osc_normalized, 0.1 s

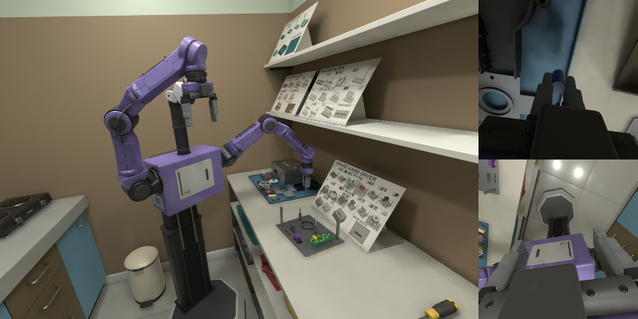R 351 -72 598, 1 0 -100, 0 -100 0, 94. L 331 667 76, 0 0 -100, 86 -52 0, 18. Base. Camera 975 -497 682, -70 65 -30, 70 71 -8

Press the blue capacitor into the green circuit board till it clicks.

[0.000, 0.000, 0.000, 0.000, 0.000, 0.000, -1.00, 0.091, -0.113, 0.018, 0.002, -0.003, -0.011, 0.99, 0.000, 0.000, 0.000]
